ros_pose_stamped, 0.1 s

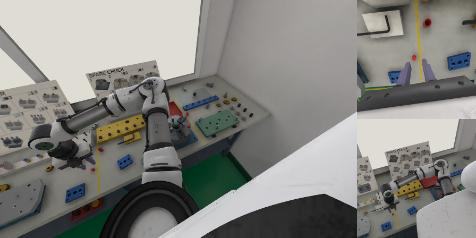R 600 246 912, 0 -1 -100, 14 -99 1, 29. Base. Head -26 49. Camera 240 -34 1451, 60 -29 -75, -44 -90 0
pose: {position: {x: 0.5999, y: 0.2461, z: 0.9120}, orientation: {x: 0.998, y: 0.070, z: -0.001, w: 0.003}}
gripper: {position: 0.0292}
base: {forward: 0.0000, left: 0.0000, turn_left: 0.000}
head: {pan: -0.450, tilt: 0.849}

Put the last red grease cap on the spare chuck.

pose: {position: {x: 0.5987, y: 0.2527, z: 0.8913}, orientation: {x: 0.998, y: 0.070, z: 0.001, w: 0.000}}
base: {forward: 0.0001, left: 0.0001, turn_left: 0.000}
